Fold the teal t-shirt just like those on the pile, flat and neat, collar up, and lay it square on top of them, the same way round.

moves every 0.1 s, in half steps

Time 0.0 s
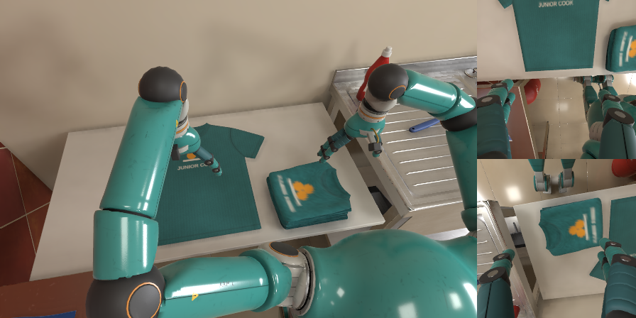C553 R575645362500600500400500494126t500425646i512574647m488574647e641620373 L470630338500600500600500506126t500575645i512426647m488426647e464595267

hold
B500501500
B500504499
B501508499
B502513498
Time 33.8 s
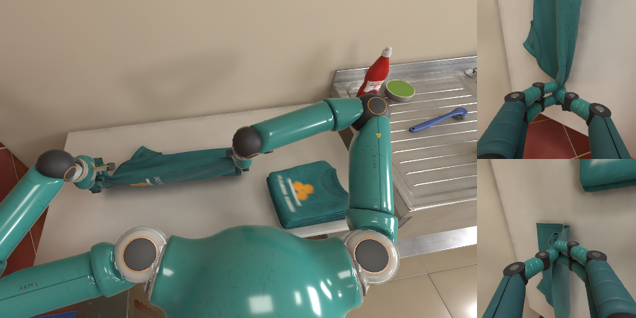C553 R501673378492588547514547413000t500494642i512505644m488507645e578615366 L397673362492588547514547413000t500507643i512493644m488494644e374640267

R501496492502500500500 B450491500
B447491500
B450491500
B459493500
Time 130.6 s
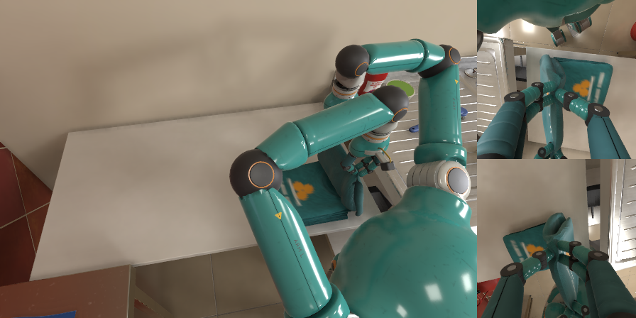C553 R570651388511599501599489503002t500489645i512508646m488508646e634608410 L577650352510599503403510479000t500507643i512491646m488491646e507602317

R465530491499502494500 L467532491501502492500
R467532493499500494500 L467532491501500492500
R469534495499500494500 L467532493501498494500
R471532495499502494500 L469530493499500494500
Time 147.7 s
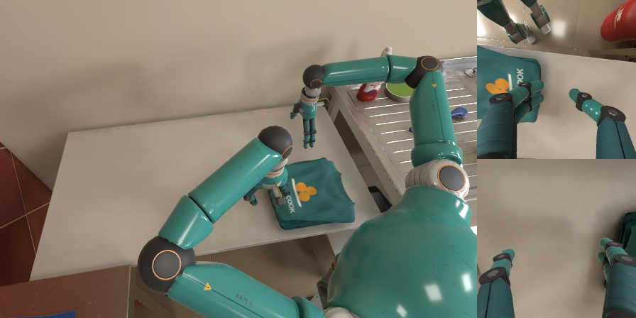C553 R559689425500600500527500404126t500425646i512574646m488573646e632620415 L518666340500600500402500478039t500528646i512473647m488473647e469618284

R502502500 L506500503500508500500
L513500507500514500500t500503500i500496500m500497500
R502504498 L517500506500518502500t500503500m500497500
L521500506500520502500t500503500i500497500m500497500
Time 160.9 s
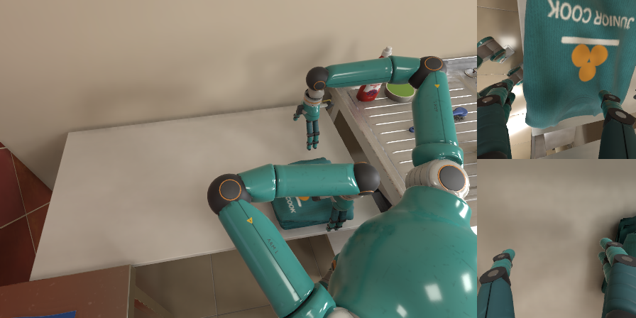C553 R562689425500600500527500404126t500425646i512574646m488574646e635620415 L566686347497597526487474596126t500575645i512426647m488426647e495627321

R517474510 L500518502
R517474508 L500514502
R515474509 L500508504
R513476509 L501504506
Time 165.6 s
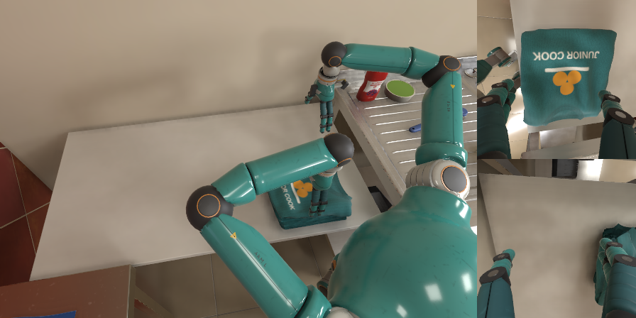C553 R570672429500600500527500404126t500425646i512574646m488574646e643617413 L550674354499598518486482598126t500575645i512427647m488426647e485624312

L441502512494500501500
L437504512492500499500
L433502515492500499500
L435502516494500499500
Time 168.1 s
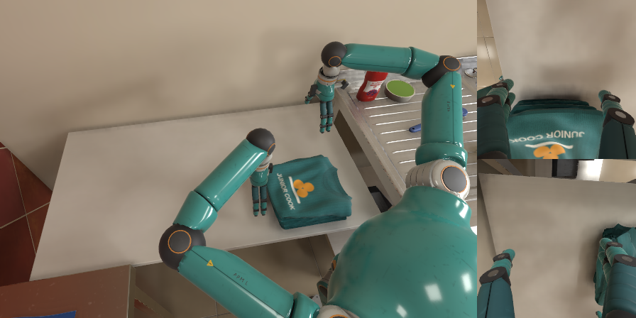C553 R570672429501600500527500404126t500425646i512574646m488574646e643618413 L514689360500600501488500599126t500575645i512427647m488426647e472638299

L508516501
L508516501
L512514499
L518510498
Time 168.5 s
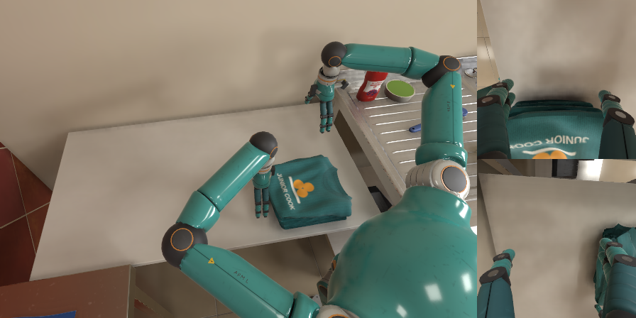C553 R570672429501600500527500404126t500425646i512574646m488574646e643618413 L516692360500600500489500599126t500575645i512427647m488426647e472640300

L520506500
L518502500
L516500500
L518500500
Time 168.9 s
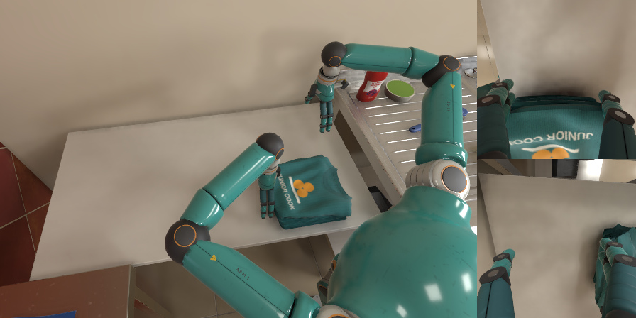C553 R570672429501600500527500404126t500425646i512574646m488574646e643617413 L520693360500600500488500599126t500575645i512427647m488426647e473640302

L516500502
L514500503
L514500503e505492506
L512500501
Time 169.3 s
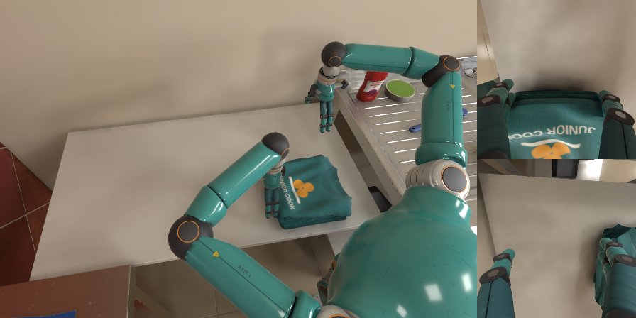C553 R570672429501600500527500404126t500425646i512574646m488574646e643617413 L523693360500600500488500599126t500575645i512427647m488426647e475639304

L508500501
Lm500499500
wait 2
L502500500
L504500502
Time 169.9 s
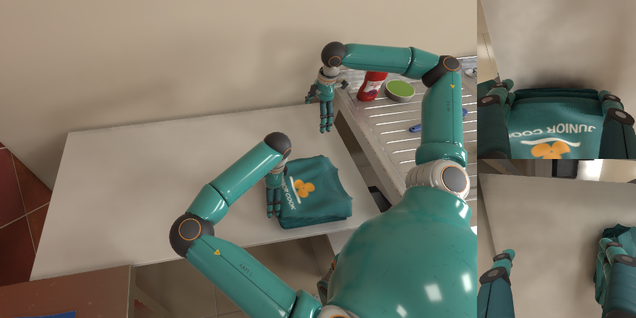C553 R570672429501600500527500404126t500425646i512574646m488574646e643617413 L524693361500600500488500599126t500575645i512427647m488426647e475639304

L508500503
L508502503t500499500
L508502501m500501500
L508500501
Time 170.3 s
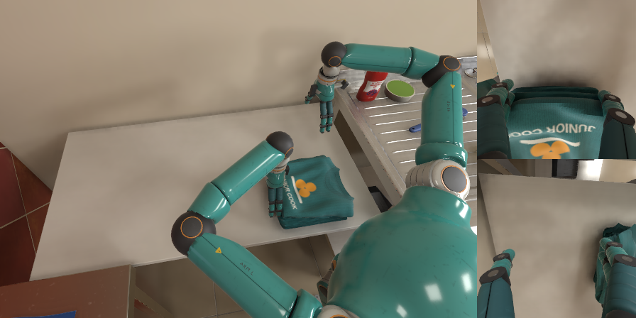C553 R570672429501600500527500404126t500425646i512574646m488574646e643617413 L526693361500600500488500599126t500575645i512427647m488425646e476639306

L508500503
L506500503
Lm500501501
hold
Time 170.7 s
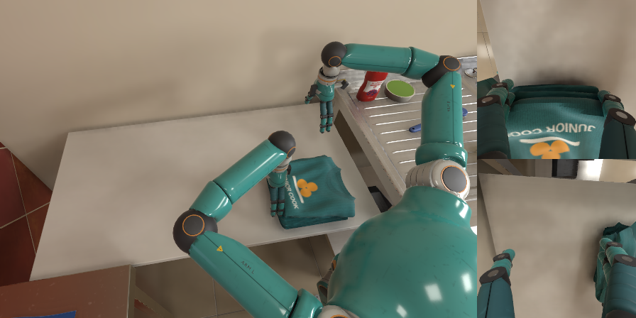C553 R570672429501600500527500404126t500425646i512574646m488574646e643617413 L527693362500600500488500599126t500575645i512427647m488425646e477639306

L500502500502500500500
Lt500500501m500502501
Lt500501501
hold
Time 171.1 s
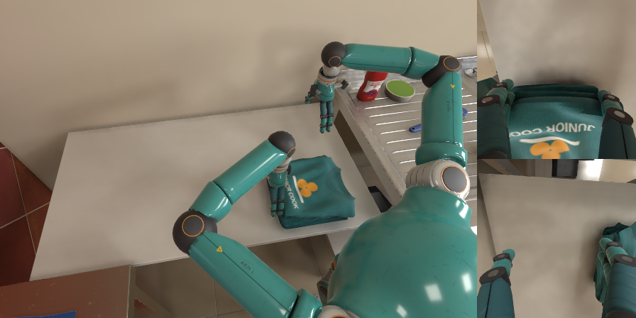C553 R570672429501600500527500404126t500425646i512574646m488574646e643617413 L527693362500600500488500599126t500575646i512427647m488425647e477639306

hold
L488502497
L476502496t500500499
L469498495500502500500m500502500
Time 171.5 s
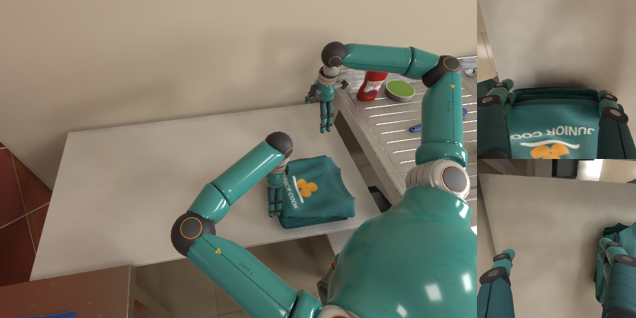C553 R570673429501600500527500404126t500425646i512574646m488574646e643618413 L525693361500600500489500599126t500575646i512427647m488427647e475640305

L469496495t500500499m500500499
L468496497m500499499
L466494497
L462488498m500499500
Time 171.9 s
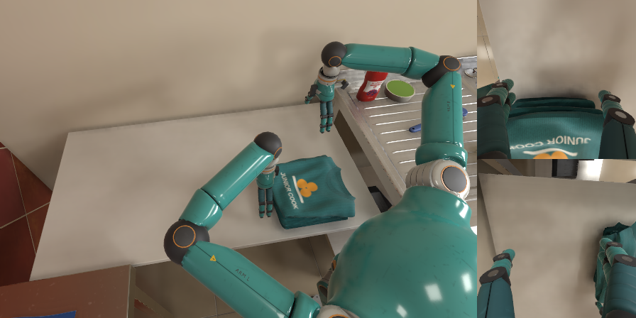C553 R570672429500600500527500404126t500425646i512574646m488574646e643617413 L517692360501600500489500599126t500575645i512427647m488427647e472639300

L460482498
L460476498
L460468498
L462466498
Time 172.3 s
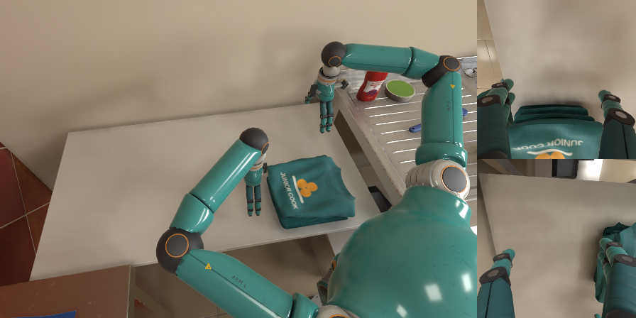C553 R570672429501600500527500404126t500425646i512574646m488574646e643617413 L508687360501600500489500599126t500575645i512427647m488426647e470637296

L466466499
L470466501
L472466501e499478492
L474468501e499476490
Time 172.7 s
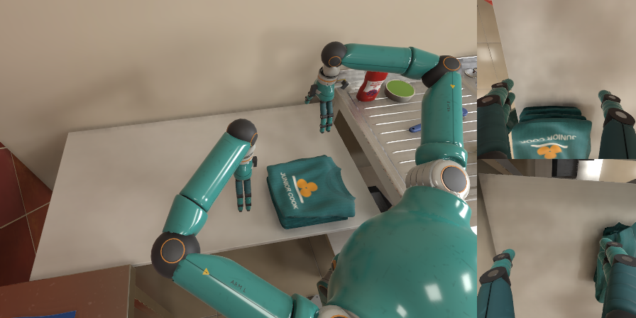C553 R570673429501600500527500404126t500425646i512574646m488574646e643618413 L501679360501600500489500599126t500575645i512427647m488426647e469633293

L476468500
L480468498
L484470498
L486472499
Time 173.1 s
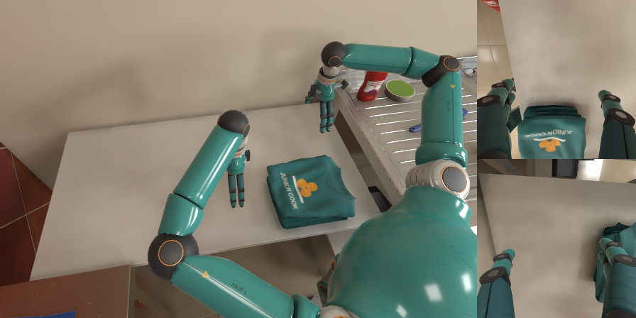C553 R570672429501600500527500404126t500425646i512574646m488574646e643617413 L497672359501600500489500599126t500575645i512427647m488426647e469630291

L488476501
L494486501
L498494500
hold
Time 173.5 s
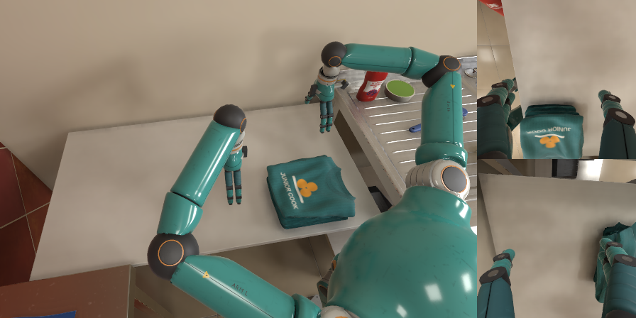C553 R570672429501600500527500404126t500425646i512574646m488574646e643617413 L495668359500600500489500599126t500575645i512427647m488426647e469628291

hold
R504490502
R508480501
R510472501
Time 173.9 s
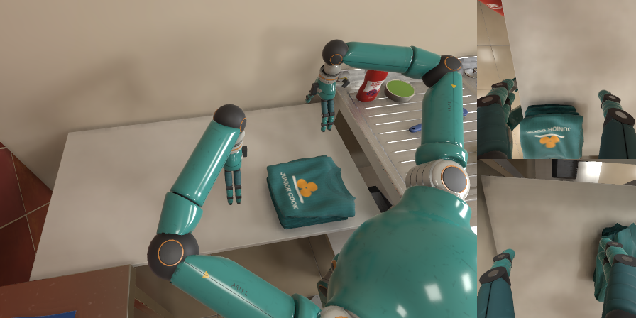C553 R571670429501600500527500404126t500425646i512574646m488574646e643617412 L495668359500600500489500599126t500575645i512427647m488426647e469628291

R512468503
R514466503
R514464503
R514464503500498500500e509488493
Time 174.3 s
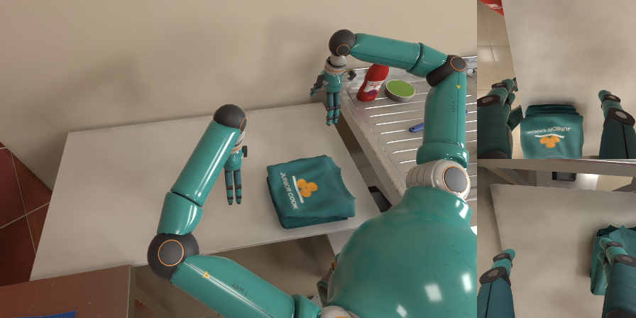C553 R574663430500600500527500404126t500425646i512574646m488574646e645616411 L495668359500600500489500599126t500575645i512427647m488426647e469628291

R517464504
R517466504500500500500
R514470503 L500502500
R510472503
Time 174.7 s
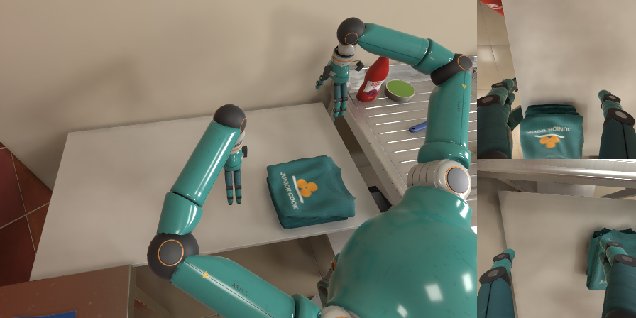C553 R577655431500600500528500404126t500425646i512574646m488574646e647615410 L495669359500600500489500599126t500575645i512427647m488426647e469628291

R508478503
R504488502
hold
hold
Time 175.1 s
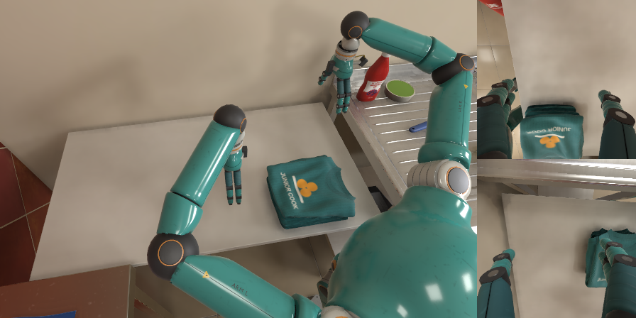C553 R579652431500600500528500404126t500425646i512574646m488574646e647614410 L495669359500600500489500599126t500575645i512427647m488426647e469628291

hold
hold
hold
hold
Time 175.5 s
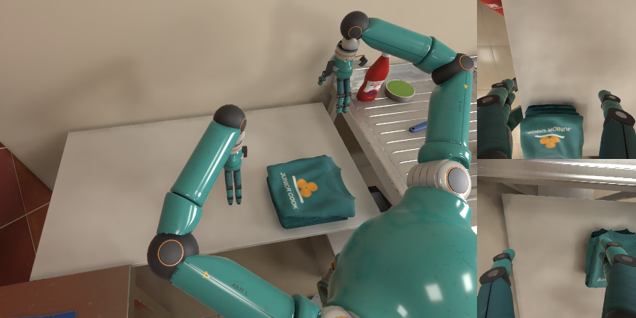C553 R579652431500600500528500404126t500425646i512574646m488574646e647614410 L495669359500600500489500599126t500575645i512427647m488426647e469628291

hold
hold
hold
hold
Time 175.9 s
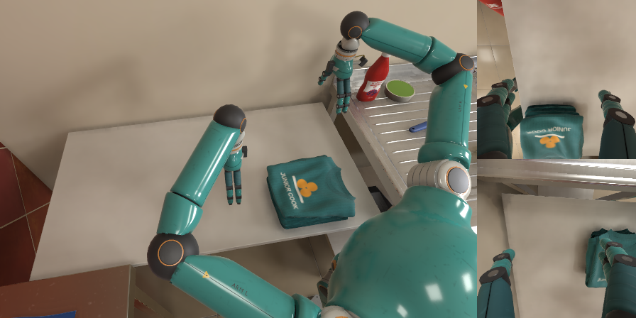C553 R579652431500600500528500404126t500425646i512574646m488574646e647614410 L495669359500600500489500599126t500575645i512427647m488426647e469628291

done
